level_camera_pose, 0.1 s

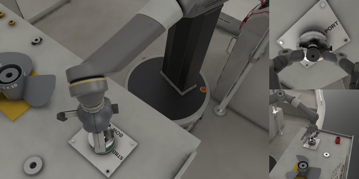R -105 732 347, 0 100 0, -15 0 99, 37, tips 0 -32 158, 30 110 168, 0 28 160, -30 111 167. Camera 816, 1 82 58, 100 -1 0
R474683337500600500485500599037t500500500i500500500m500500500r500500500

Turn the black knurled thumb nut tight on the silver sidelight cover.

R474683337500600500441500581035t500502500i500513490r500513490
